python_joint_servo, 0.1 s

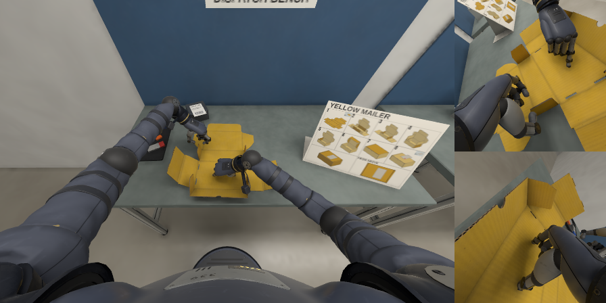R joints 30 20 -52 96 47 -60 -45, 479 17 14, 28 0 -96, 3 100 1, 58, tips 9 -4 124, 11 94 126, 6 45 63, -10 43 56, -22 42 51. L joints 61 16 -48 42 81 -85 -76, 621 140 80, -8 7 -99, 3 100 7, 20, tips 16 -22 106, 17 -72 108, 6 -43 74, -10 -41 66, -21 -39 59. Torso joints 791. Base. Head 0 52. Camera 120 0 646, 63 0 -78, 0 -100 0
right.servo_j([0.515, 0.342, -0.907, 1.669, 0.828, -1.054, -0.778])
right.gripper.move(0.058)
right.move_thumb(0.009, -0.004, 0.124)
right.move_index(0.011, 0.094, 0.126)
right.move_middle(0.006, 0.045, 0.063)
right.move_ring(-0.010, 0.043, 0.056)
right.move_little(-0.022, 0.042, 0.051)
left.servo_j([1.068, 0.276, -0.841, 0.730, 1.416, -1.490, -1.323])
left.gripper.move(0.020)
left.move_thumb(0.016, -0.022, 0.106)
left.move_index(0.017, -0.072, 0.108)
left.move_middle(0.006, -0.043, 0.074)
left.move_ring(-0.010, -0.041, 0.066)
left.move_little(-0.021, -0.039, 0.059)
torso.move(0.791)
base.move(0.000, 0.000, 0.000)
head.move(-0.001, 0.899)

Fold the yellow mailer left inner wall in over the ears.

right.servo_j([0.510, 0.339, -0.913, 1.613, 0.855, -1.034, -0.819])
right.gripper.move(0.043)
right.move_thumb(0.014, 0.006, 0.126)
right.move_index(0.015, 0.088, 0.128)
right.move_ring(-0.010, 0.044, 0.056)
right.move_little(-0.021, 0.041, 0.051)
left.servo_j([1.080, 0.243, -0.842, 0.639, 1.412, -1.475, -1.378])
left.move_thumb(0.017, -0.022, 0.106)
left.move_little(-0.021, -0.038, 0.059)
torso.move(0.789)
